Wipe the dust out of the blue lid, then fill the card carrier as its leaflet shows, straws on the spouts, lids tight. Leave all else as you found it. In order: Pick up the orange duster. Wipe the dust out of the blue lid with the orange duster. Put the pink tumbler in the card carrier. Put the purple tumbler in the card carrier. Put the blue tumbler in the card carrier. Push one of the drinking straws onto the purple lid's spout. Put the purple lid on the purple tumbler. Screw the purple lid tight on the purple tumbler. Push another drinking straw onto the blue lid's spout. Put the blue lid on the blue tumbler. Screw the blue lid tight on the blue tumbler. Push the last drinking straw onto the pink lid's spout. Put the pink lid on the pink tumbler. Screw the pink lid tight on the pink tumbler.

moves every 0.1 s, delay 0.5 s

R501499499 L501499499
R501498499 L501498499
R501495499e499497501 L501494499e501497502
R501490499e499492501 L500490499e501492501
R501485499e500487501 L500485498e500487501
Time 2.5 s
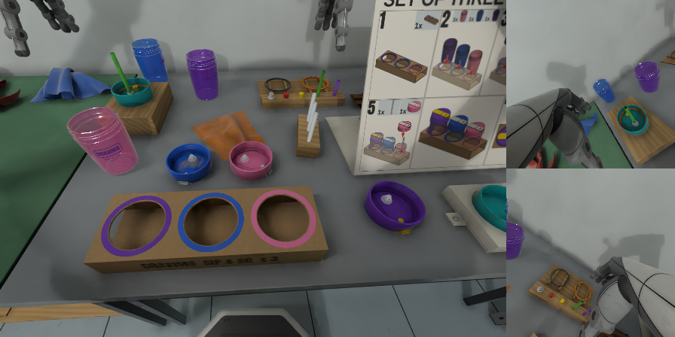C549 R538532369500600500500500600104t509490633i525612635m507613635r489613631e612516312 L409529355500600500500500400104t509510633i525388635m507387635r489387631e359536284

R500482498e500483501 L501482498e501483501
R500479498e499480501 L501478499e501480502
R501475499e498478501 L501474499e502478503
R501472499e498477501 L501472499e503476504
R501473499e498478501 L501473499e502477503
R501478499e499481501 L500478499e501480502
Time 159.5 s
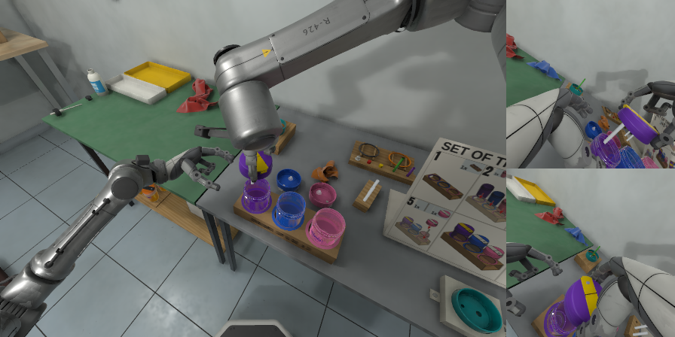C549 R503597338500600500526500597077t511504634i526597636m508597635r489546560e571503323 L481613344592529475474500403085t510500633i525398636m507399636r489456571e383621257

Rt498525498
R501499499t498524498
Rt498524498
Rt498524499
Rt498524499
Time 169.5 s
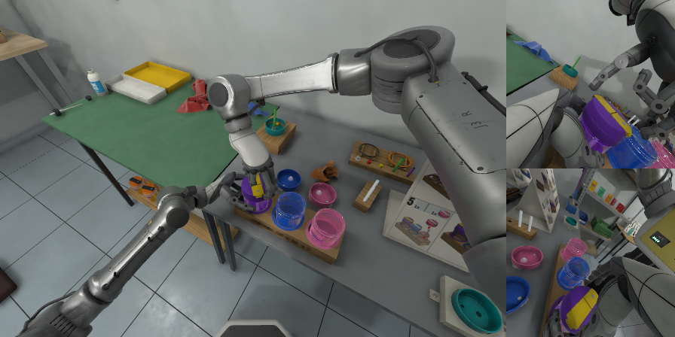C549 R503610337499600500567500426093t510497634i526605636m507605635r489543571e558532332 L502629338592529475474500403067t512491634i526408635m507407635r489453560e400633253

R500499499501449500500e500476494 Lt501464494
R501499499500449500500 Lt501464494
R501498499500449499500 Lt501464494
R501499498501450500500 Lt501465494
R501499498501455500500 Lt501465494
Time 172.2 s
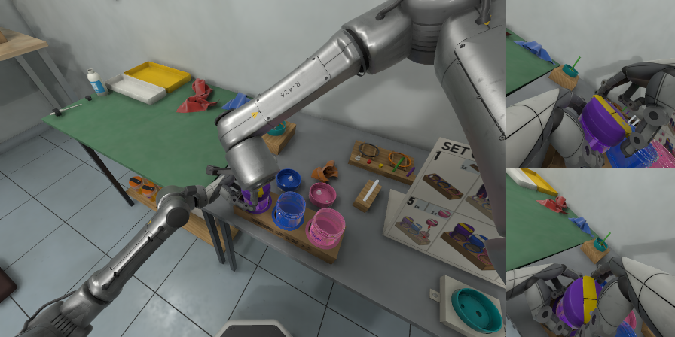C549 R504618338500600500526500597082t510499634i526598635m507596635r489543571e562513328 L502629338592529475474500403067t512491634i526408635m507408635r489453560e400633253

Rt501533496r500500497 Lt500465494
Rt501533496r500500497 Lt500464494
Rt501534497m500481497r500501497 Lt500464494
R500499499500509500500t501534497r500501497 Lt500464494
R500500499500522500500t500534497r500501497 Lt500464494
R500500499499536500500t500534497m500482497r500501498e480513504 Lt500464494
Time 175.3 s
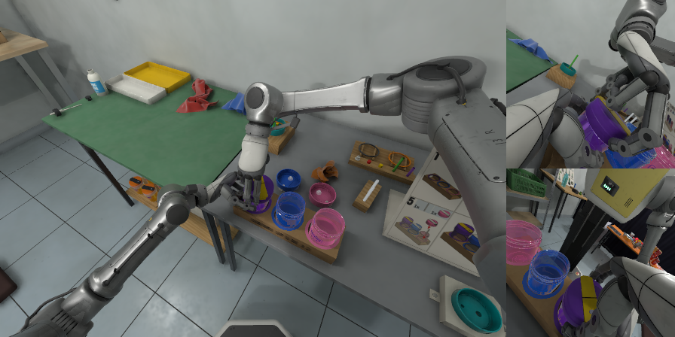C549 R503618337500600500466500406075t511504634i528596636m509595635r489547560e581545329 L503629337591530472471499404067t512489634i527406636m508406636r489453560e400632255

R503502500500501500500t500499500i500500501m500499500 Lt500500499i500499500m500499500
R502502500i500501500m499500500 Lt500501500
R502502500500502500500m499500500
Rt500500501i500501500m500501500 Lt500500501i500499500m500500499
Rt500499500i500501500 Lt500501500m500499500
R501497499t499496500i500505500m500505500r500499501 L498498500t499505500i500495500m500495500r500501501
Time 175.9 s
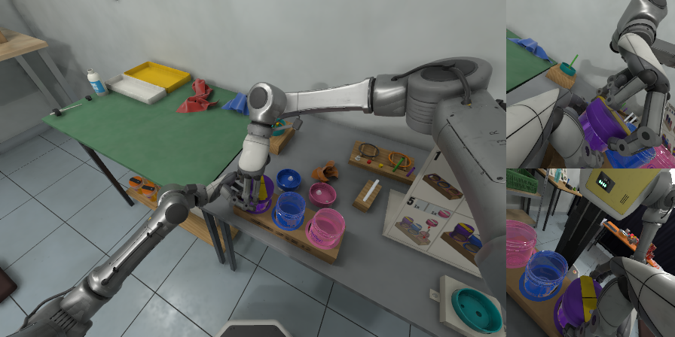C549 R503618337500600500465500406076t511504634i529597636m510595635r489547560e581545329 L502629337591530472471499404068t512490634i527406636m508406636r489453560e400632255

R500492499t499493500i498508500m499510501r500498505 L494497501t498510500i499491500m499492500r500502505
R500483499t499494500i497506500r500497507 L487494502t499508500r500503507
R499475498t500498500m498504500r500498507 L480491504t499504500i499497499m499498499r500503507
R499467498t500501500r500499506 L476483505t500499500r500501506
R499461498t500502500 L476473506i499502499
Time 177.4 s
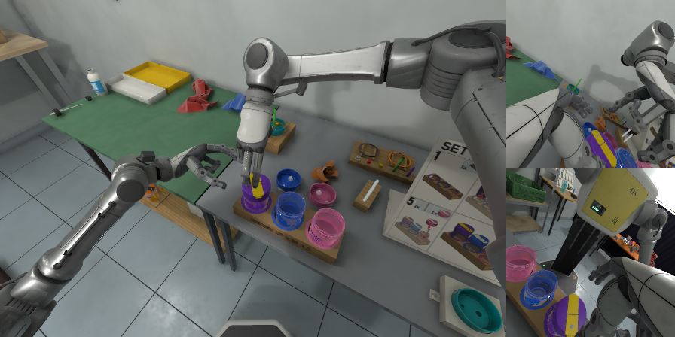C549 R503596337500600500482500402093t510497634i526606636m507606635r489544571e578532330 L482601343592530475474500403085t510500634i526398635m507398635r489457571e382618262

R501499499501456499500e466460491
R501499499501464500500
R502499499500476500500
hold
hold
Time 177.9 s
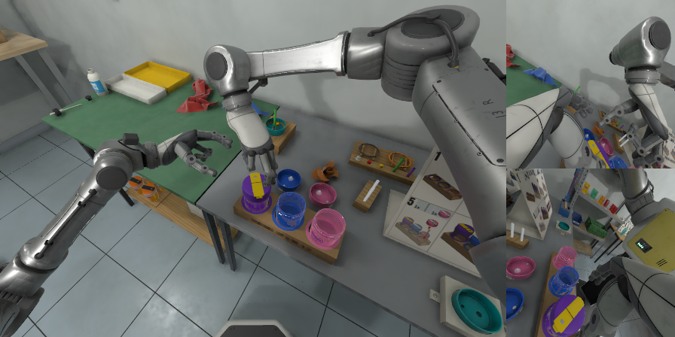C549 R503596337500600499563499422093t510497634i526606636m507606635r489544571e558521329 L479594344592529475474500403085t510500634i526399635m507398635r489457571e380615263

hold
hold
hold
hold
R501499499500499500500 B500503495
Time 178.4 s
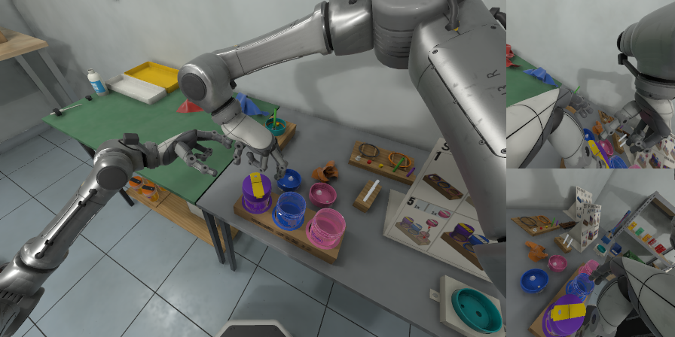C549 R503596337500600499591499458093t510497634i526606636m507606635r489544571e553514328 L479594344592529475474500403085t510500634i526399635m507398635r489457571e380616264

B500507486
B500511476
B500515467
B500519458
B501523449
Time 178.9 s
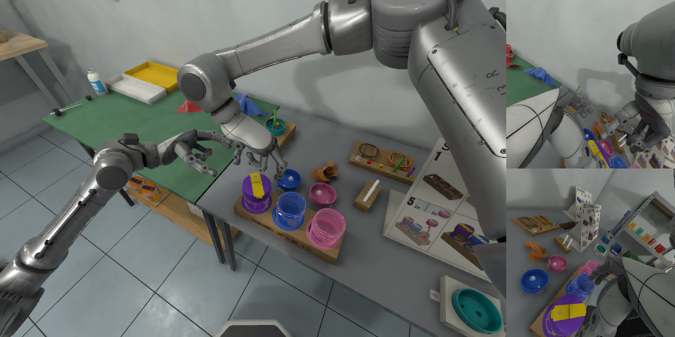C549 R503596337500600499590499457093t510497634i526606636m507606635r489544571e553514328 L479594344592529475474500403085t510500634i526399635m507398635r489457571e380616264

B501526442
B501530435
B501533429
B502535424
L501499499 B502536421
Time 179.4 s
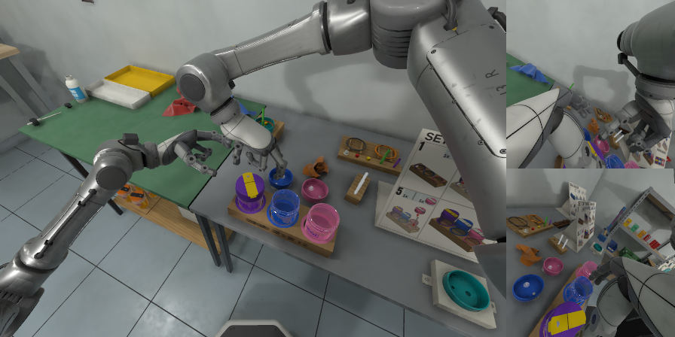C549 R503596337500600499591499458093t510497634i526606636m507606635r489544571e553514328 L479594344592529475474500403085t510500634i526399635m507398635r489457571e380616264

B502537418
B502538417
B502538416
B502538417
B502537419
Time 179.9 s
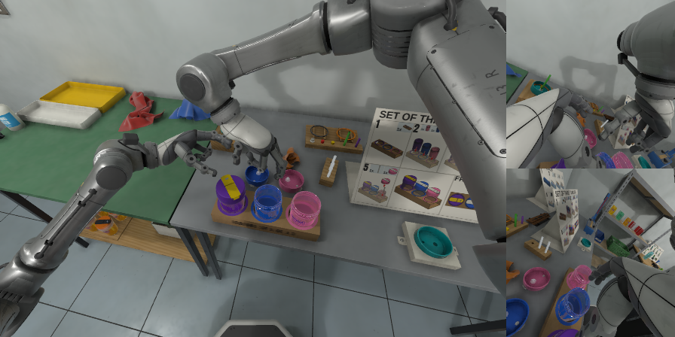C549 R503596337500600499591499458093t510497634i526606636m507606635r489544571e553514328 L479594344592529475474500403085t510500634i526399635m507398635r489457571e380616264

B502536422
B502534426
B501531432
B501528438
B501525444
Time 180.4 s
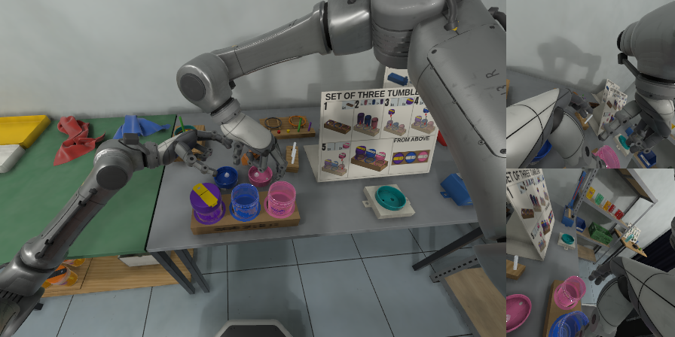C549 R503596337500600499591499458093t510497634i526606636m507606635r489544571e554514326 L479594344592529475474500403085t510500634i526399635m507398635r489457571e380616267

B501522452
B500518461
B500514471
B500509480
B500505489
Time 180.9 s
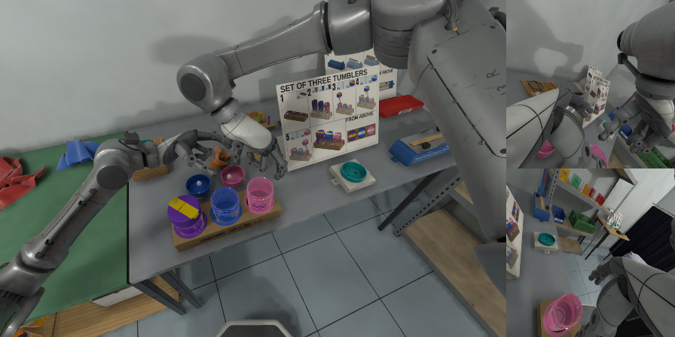C549 R503596337500600499591499458093t510497634i526606636m507606635r489544571e554514327 L479594344592529475474500403085t510500634i526399635m507398635r489457571e380616266

hold
hold
hold
L498502507t500497500i500503500m500502500
L495505518500499499500t501494500i500507500m500506500
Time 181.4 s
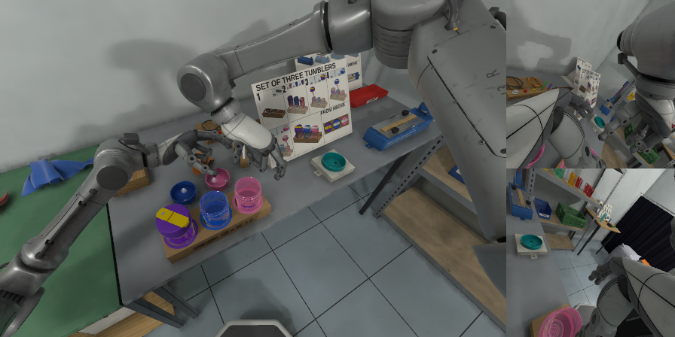C549 R503596337500600499591499458093t510497634i526606636m507606635r489544571e553514328 L479594344592529475474500403085t510500634i526399635m507398635r489457571e381616264

L492509531500498498500t501491500i500509500m500509500
L490512541499498497500t502489500i500510500m500510500
L488513547499498497500t502489500i500511500m500511500
L487514548500497497500t502489500i500511500m500511500
L487514548500496498500t502490500i500511500m500511500
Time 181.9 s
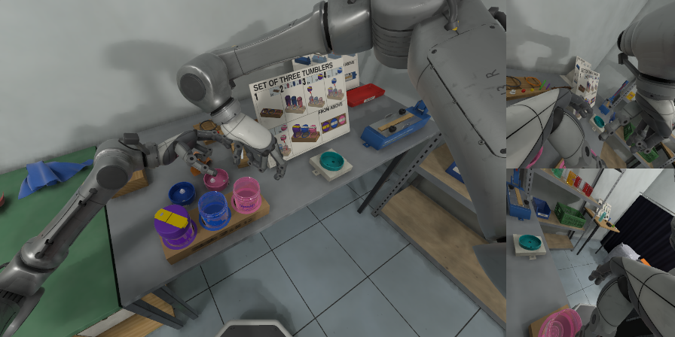C549 R503596337500600499591499458093t510497634i526606636m507606635r489544571e553514328 L478595346592529475474500403082t511498634i526400635m507400635r489457571e381615265

L487514548500497498500t501491500i500511500m500511500
L487514549499497498500t501491501i500511500m500511500
L487515548499496498500t501491501i500505500m500505500
L490519543500497498500t500498500i500504500m500505500
L495523536500497498500t500497500
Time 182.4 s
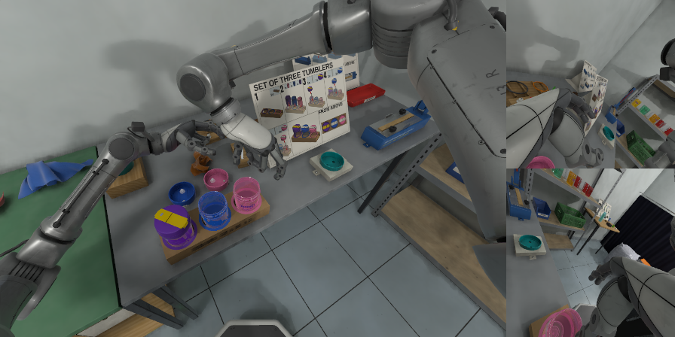C549 R503596337501600499591499458093t510497634i526606636m507606635r489544571e553514328 L472602369595523478477500403050t513482634i526417635m507416635r489457571e387614277

L504531522t500497499m500502499
L511537508t501491498i499503499m500503498r500500498
L512533500t500499500i499500500m499500500r500500501
L510523498m500499501r500500501
L506512498i500498501
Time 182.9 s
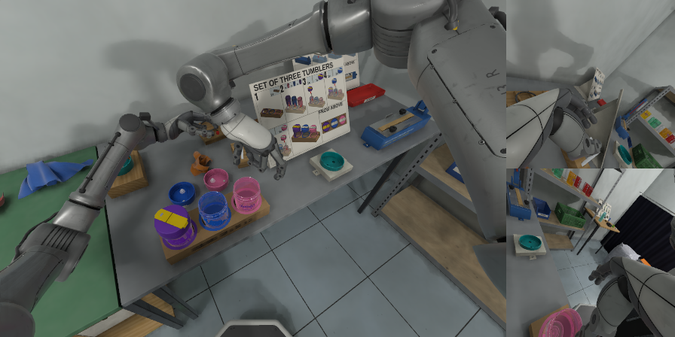C549 R503596337501600499591499458093t510497634i526606636m507606635r489544571e553514328 L466611394597518481481500402027t515472634i526429635m507428636r489457571e399610292

hold
hold
hold
L505500498
L511501496
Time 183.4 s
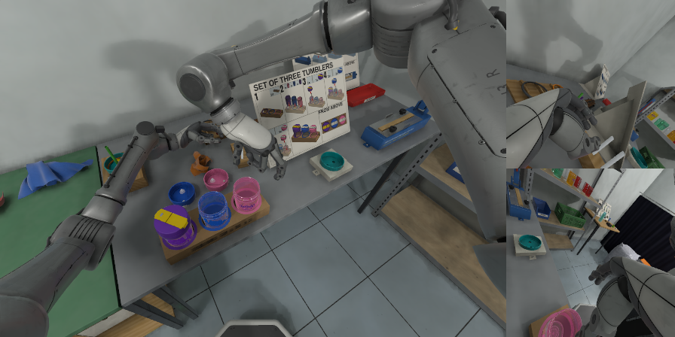C549 R503596337500600499591499458093t510497634i526606636m507606635r489544571e553514328 L470627398597517483482500402023t515469634i525430635m507429635r489457571e407614294

L518501495
L523502494
L525503494
L524503494
L520502495
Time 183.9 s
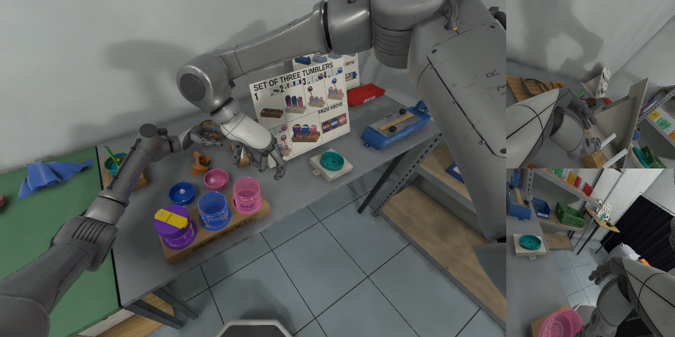C549 R503596337500600499591499458093t510497634i526606636m507606635r489544571e553514328 L472628398597518483483500401024t515469634i525429636m507429635r489457572e408614294

L514501495
L507500497
L503499498
hold
hold
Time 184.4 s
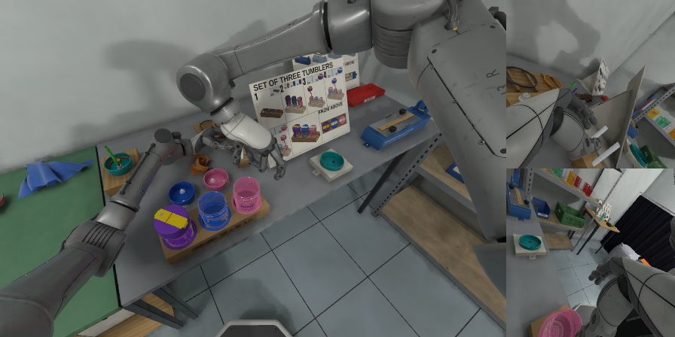C549 R503596337500600499591499458093t510497634i526606636m507606635r489544571e553514328 L483630395597518483483500402024t515469634i525429636m507429635r489457572e412617292

Lt500498500i500503500m500502500
L501499499t501495500i500506500m500505500
Lt501495500i500506500m500505500
Lt501495500i500507500m500505500
Lt501496500i500507500m500505500
Lt501496500i500507499m500505500
Lt501496500i500507499m500506500
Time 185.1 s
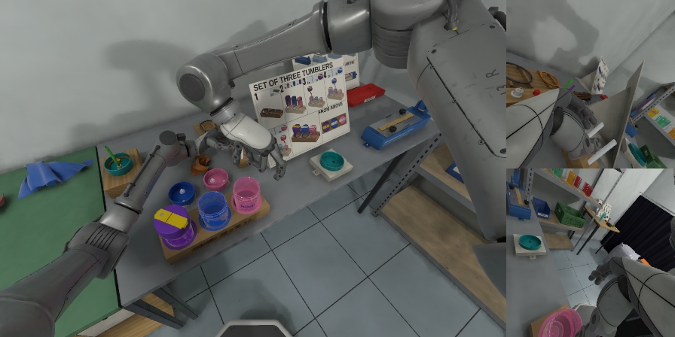C549 R503596337500600499591499458093t510497634i526606636m507606635r489544571e553514328 L485630395597518483483500402022t515469634i525430636m507430635r489457572e413618292

Lt501496500m500506500
Lt500501500i500501500m500506500
Lt500496499i499502499m500501499r500500499
Lt501492497i499503498m499501498r500500497
hold
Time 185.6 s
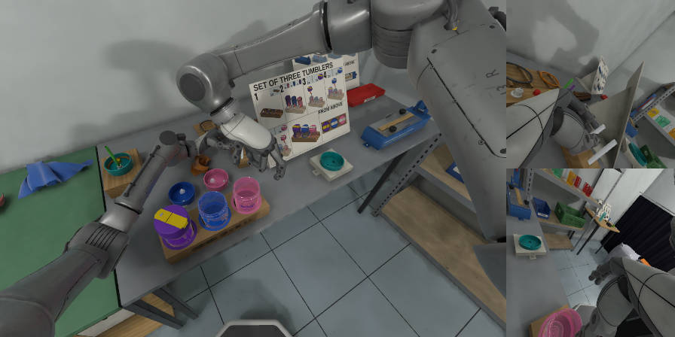C549 R503596337500600499591499458093t510497634i526606636m507606635r489544571e553514328 L485630395597518483483500402006t516462634i525441636m507438636r489457572e413618292

Lt501492498i500504499m500502499r500500497
Li499505499m500503499r500500497
Lt500494499r500500497
L501498499r500500497
L501495499
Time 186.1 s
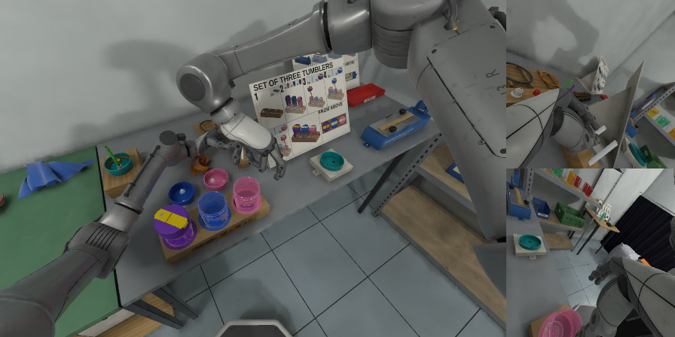C549 R503596337500600499591499458093t510497634i526606636m507606635r489544571e553514328 L485630395597518483483500402003t517461634i525442635m507441635r489456570e413618292

L501491499t501493498m500501500r500499498
L501485499
L501478499
L501469498
L501461498
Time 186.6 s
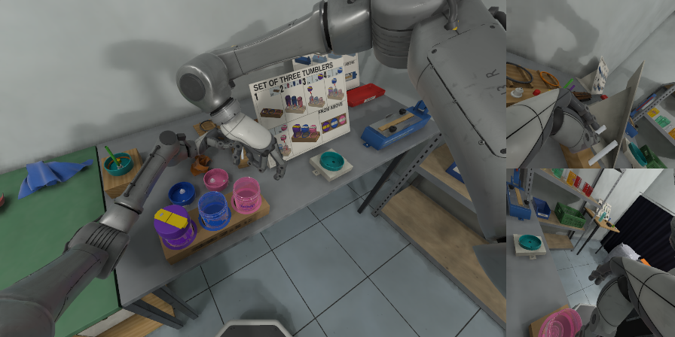C549 R503596337500600499591499458093t510497634i526606636m507606635r489544571e553514328 L485630395597518483483500402002t517461635i526443636m507442635r489456565e413618292

L501455499m500502499r500499500
L500453499t500497499e487485510
L501461499t500497499e490486509
L501472499t500497499e495490507
L501485499t500497499e499495504
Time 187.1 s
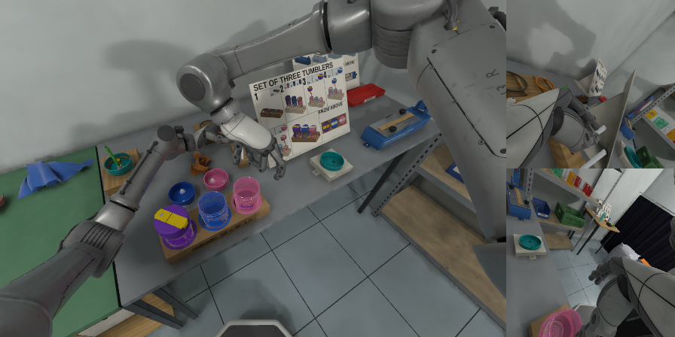C549 R503596337500600499591499458093t510497634i526606636m507606635r489544571e553514328 L485621395597518483483500401000t517458634i525444635m507443635r489455564e410616292

Lt500497499
Lt500499500i500501500
Lr500501501
hold
Lt500497499i500503499m500501500 B500497504
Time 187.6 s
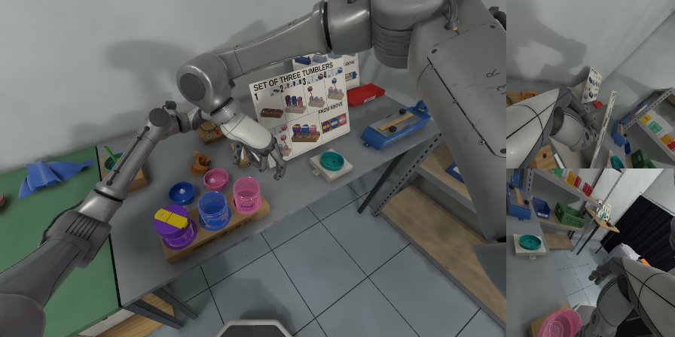C549 R503596337500600499591499458093t510497634i526606636m507606635r489544571e553514328 L485600395597518483483500401000t518456633i525445635m507444634r489455564e403610296

Lt500496499 B500491513
Lt500496499r500499499 B500484523
Lt500498500r500499500 B501478532
B501472541
L502499499r500501501 B501467549
Lt500497499r500501501 B502461557
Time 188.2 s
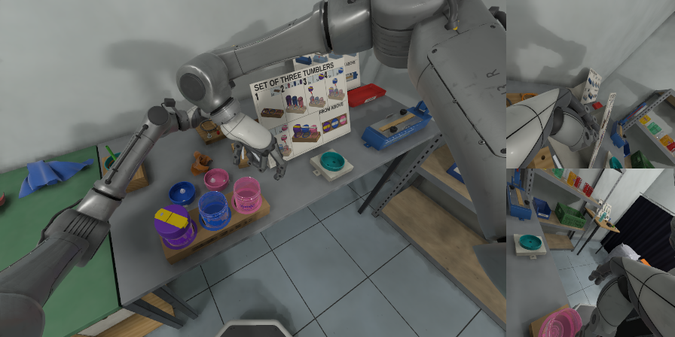C549 R503596337501600499591499458093t510497634i526606636m507606635r489544571e553514327 L485600395597517483483500401000t517456634i526445635m507445634r489456565e404610296

Lt500497499m500501500 B500508489
Lt500497499
hold
hold
Lt500497499
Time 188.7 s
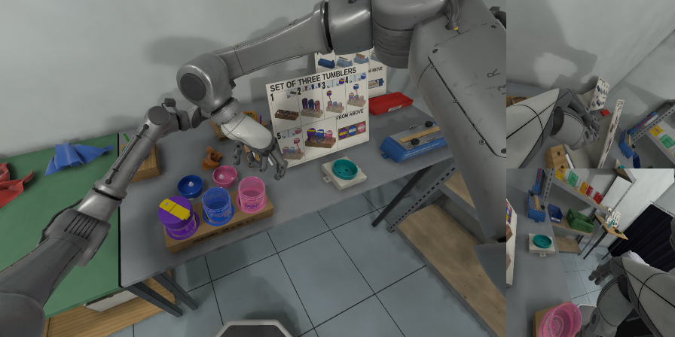C549 R503596337501600499591499458093t510497634i526606636m507606635r489544571e553514328 L485600395597518483483500402000t517456634i526445635m507445635r489455565e404610296

Lt500497499
Lt500497499
hold
hold
hold
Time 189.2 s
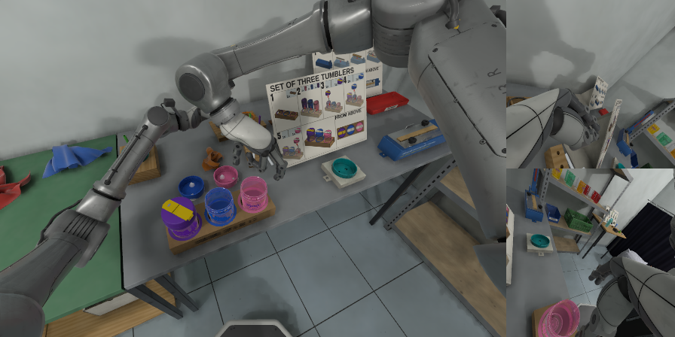C549 R504596337501600499591499458093t510497634i526606636m507606635r489544571e555514328 L486600395597517483483500402000t517456634i526445635m507445635r489456565e406610296

B500500500
hold
hold
hold
hold
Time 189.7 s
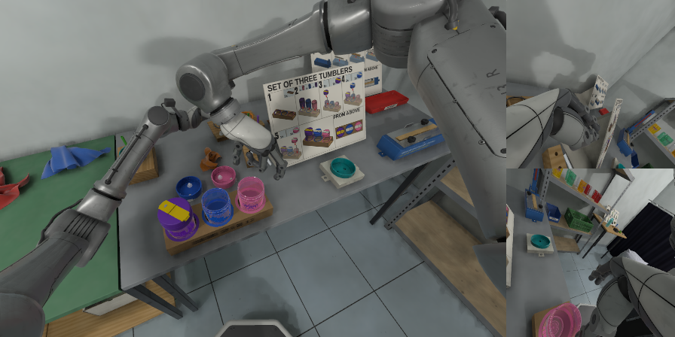C549 R503596337501600499591499458093t510497634i526606636m507606635r489544571e553514328 L485600395597518483483500401000t518456634i526445635m507445635r489456565e404610296

L496506499500503500500t500498499
L491515500500506500500t499502500i500497500m500496500r500500502
L487527500500510500500t498509500i501489501m500489500r500501504
L487536499500511500500t498513501i500486501m500485501r500501506
L497542496500508500500t498511500i500487500
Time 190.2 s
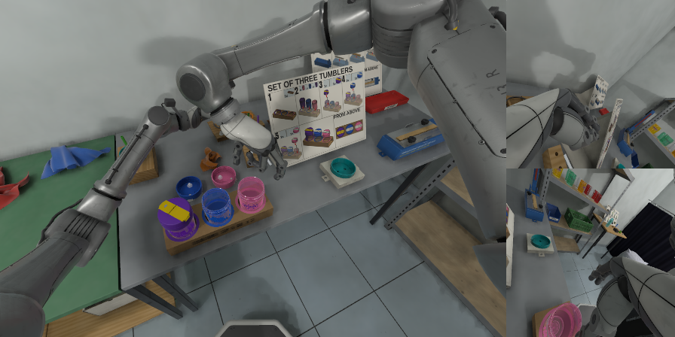C549 R503596337500600499591499458093t510497634i526606636m507606635r489544571e553514328 L485600395597518483483500402000t518456634i526445635m507445635r489456565e404610296

L507543494500504500500
L511535494m500498500
L509523496500501501500
L505511497
hold
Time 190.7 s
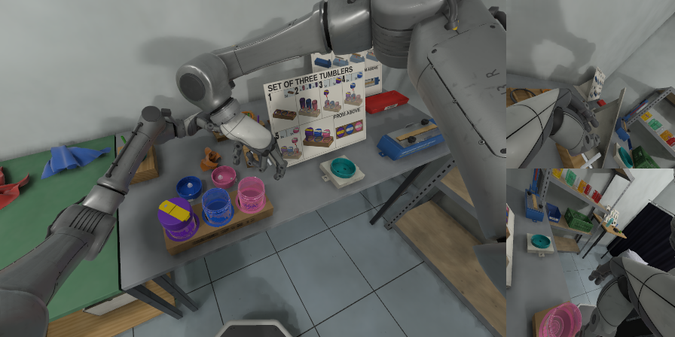C549 R503596337501600499591499458093t510497634i526606636m507606635r489544571e553514327 L480615394594517469469500405019t516467634i526432636m507431635r489457571e408610298

hold
L501498499
hold
hold
hold
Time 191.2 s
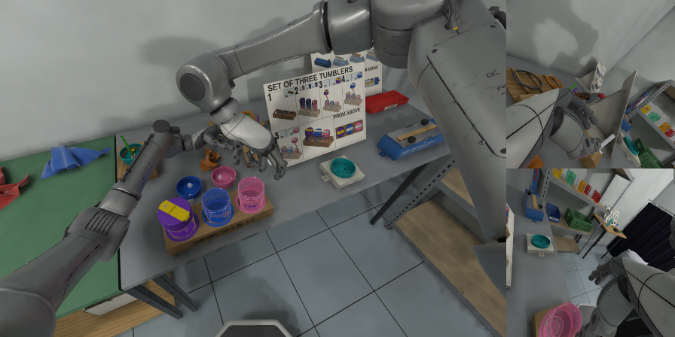C549 R503596337500600499591499458093t510497634i526606636m507606635r489544571e553514327 L483627393593517467467500406024t515469634i526429635m507429636r489457572e413612298

L501498499
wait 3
L504499498
L508500497
L513501494
L517502493
L520503492
L521502492501500500500
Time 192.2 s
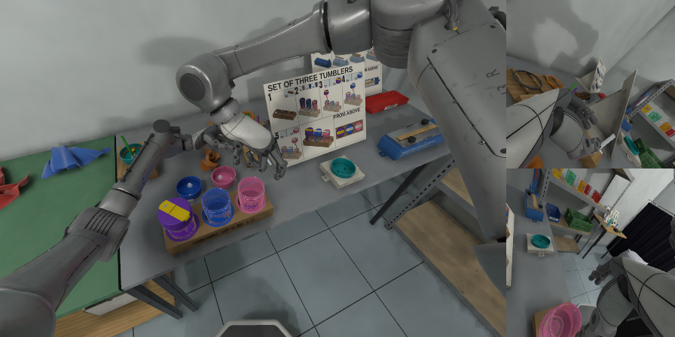C549 R503596337500600499591499458093t510497634i526606636m507606635r489544571e553514328 L483627393593517467467500406024t515469634i526429635m507429636r489457572e413612299

L520503492
L519503492
L515502494500499500500
L510500496
hold
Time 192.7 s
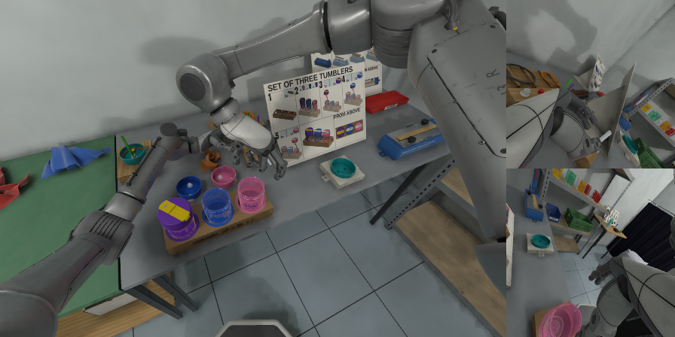C549 R503596337500600499591499458093t510497634i526606636m507606635r489544571e553514328 L491628390593517467467500406024t515469634i526429635m507429636r489457572e416615297

L502499498
hold
hold
hold
hold
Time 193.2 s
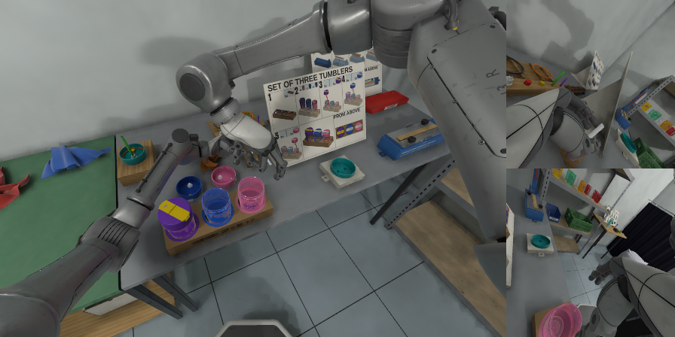C549 R503596337500600499591499458093t510497634i526606636m507606635r489544571e553514328 L498630388593517468467500405024t515469634i526429635m507429636r489457572e419618295

L500499499
hold
L500499499
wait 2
Lt500497500i499503500m500504500
Lt501495500i499505500m500505500
Lm500506500
Lt501496500i500505500m500506500
Lt500497500i500505500m500506500
Lt500497501i500505500m500506500
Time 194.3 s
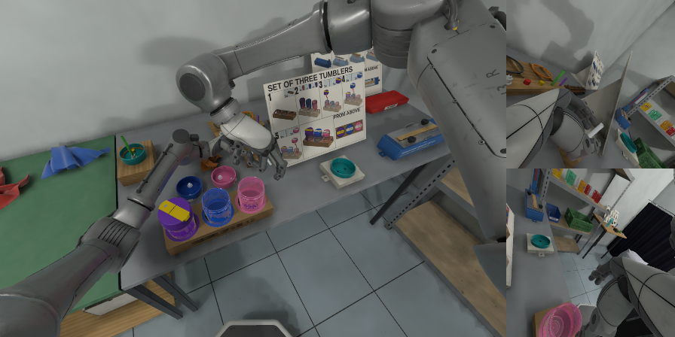C549 R503596337500600499591499458093t510497634i526606636m507606635r489544571e553514328 L498630388593517468467500405024t515469634i526429635m507430636r489457572e419618295

Lt500497501i500505500m500506500
Lt501496500i500505500m500503499
Lt500500499i500505500m500501499
Lt501496499i500501500m500503499
Lt501491498i499502499m499505498r500500498
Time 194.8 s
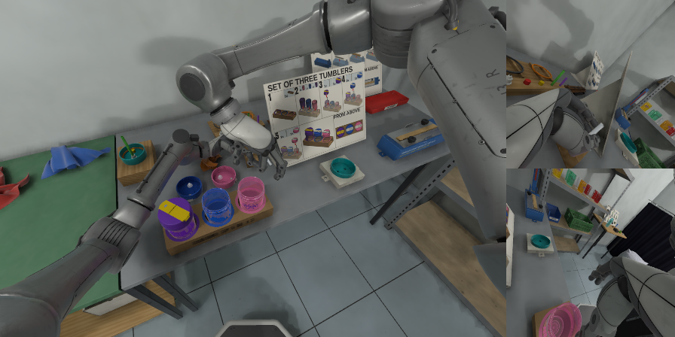C549 R503596337500600499591499458093t510497634i526606636m507606635r489544571e553514328 L498630388593517468467500405008t516463634i525438635m507439636r489457572e419618295

Lt501490498r500500497
Lt501491498r500500497
Lt501492498i500503499m500505498r500500497
Lt501493498r500500497
Lt501493498r500500497
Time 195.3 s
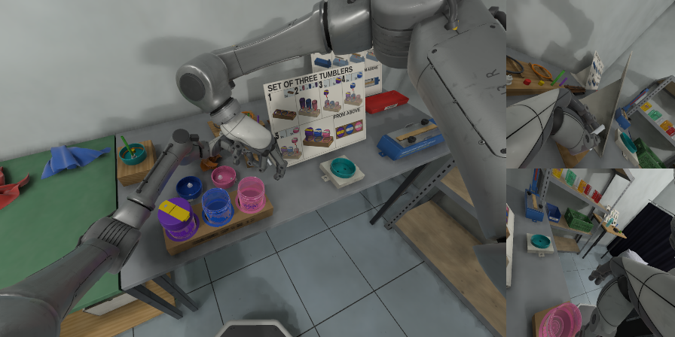C549 R503596337500600499591499458093t510497634i526606636m507606635r489544571e553514328 L498630388593517468467500405006t516463635i526441636m507441636r489457572e419618295

L501499498
L501497498t500493498r500499498
L501494499
L501488499
L501481499
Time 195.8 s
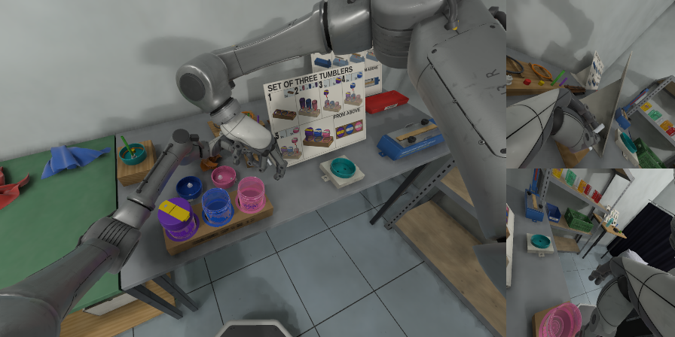C549 R503596337500600499591499458093t510497634i526606636m507606635r489544571e553514328 L498630388593517468467500405004t517461635i526440636m507441636r489457566e419618295

L500474498e491492505
L501466498e488490507
L501458499
L501452499
L500456499
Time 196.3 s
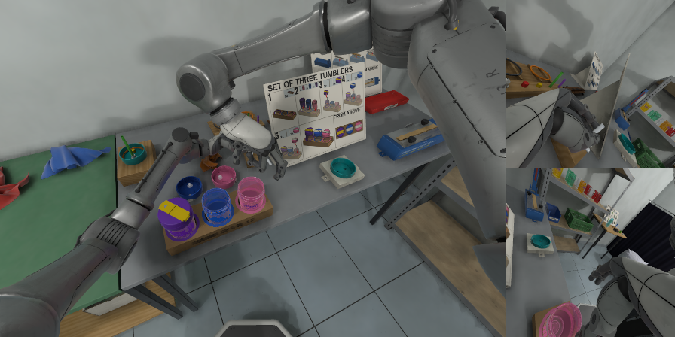C549 R503596337500600499591499458093t510497634i526606636m507606635r489544571e553514328 L498627388593517468468500405004t517461635i526440636m507441636r489456564e418617295

L501466498
L501480499
L501491499
L501497499
Lt500493498i499504498r500499499
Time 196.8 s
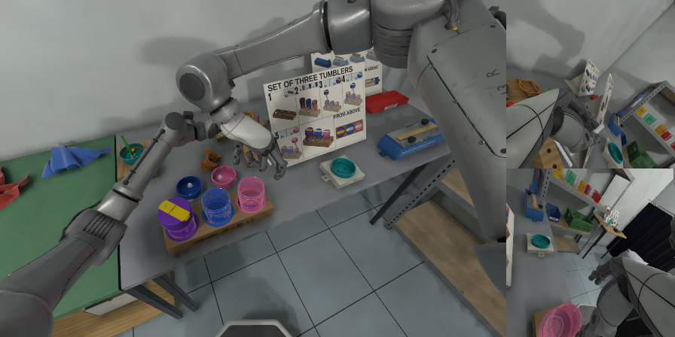C549 R503596337500600499591499458093t510497634i526606636m507606635r489544571e553514328 L498605388593518468468500405004t517461635i526440636m507441636r489456564e410611298

hold
B500499502
B500494509
B500487519
B500479530
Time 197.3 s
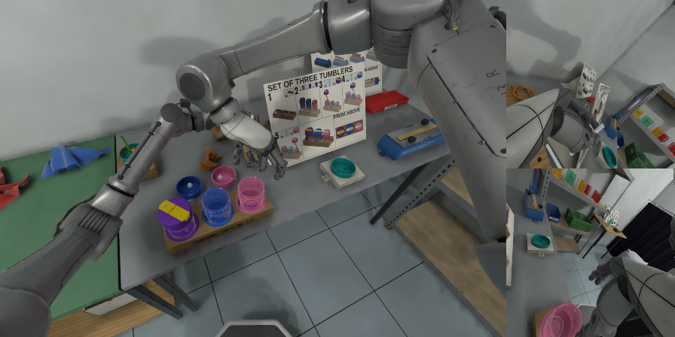C549 R503596337500600499591499458093t510497634i526606636m507606635r489544571e553514328 L498600388593517468468500405004t517461635i526440636m507441636r489456564e409610299

B501473540
B501466549
B502461557
B502456564
B503452571
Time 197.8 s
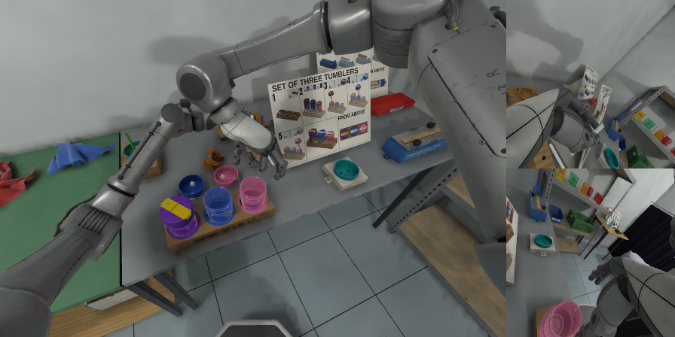C549 R503596337501600499591499458093t510497634i526606636m507606635r489544571e554514327 L498600387593517468467500405004t516462635i526441635m507441636r489455563e410610299

B503448576
B503445580
B503444582
B504444583
B504444582
